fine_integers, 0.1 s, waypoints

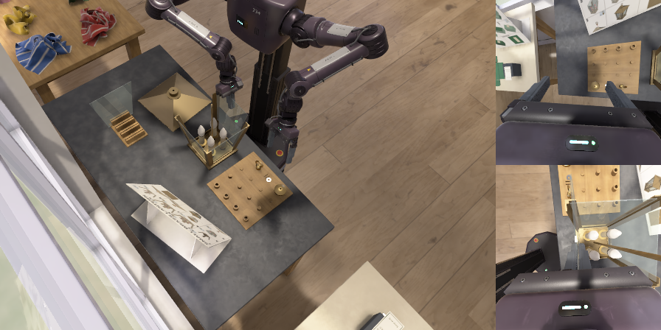R 332 89 269, 16 32 -93, 98 -18 11, 3. L 450 426 397, 41 22 -88, -27 -90 -35, 110. Base. Camera 1183 762 1725, -40 -26 -88, -64 77 7
33196,8865,26873,-22490,-19195,-5087,283,44989,42558,39710,-27473,4844,-5481,11000,0,0,0

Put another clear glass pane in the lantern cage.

33006,8683,24010,-22434,-18910,-4516,0,44989,42564,39696,-27495,4778,-5462,11000,7,4,0
